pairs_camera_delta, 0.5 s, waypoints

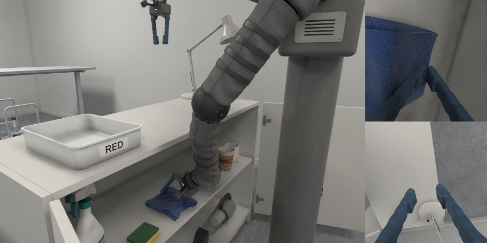R -107 -392 1216, 0 97 26, -81 -15 56, 40. L -73 295 1033, -65 46 61, -49 -86 13, 0. Camera 1035, 0 -97 -26

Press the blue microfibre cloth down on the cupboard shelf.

R: position x=+0 y=+0 z=+0 | L: position x=+0 y=+10 z=+3 rotation rx=-0.1 ry=+0.0 rz=+0.0 grip=+1
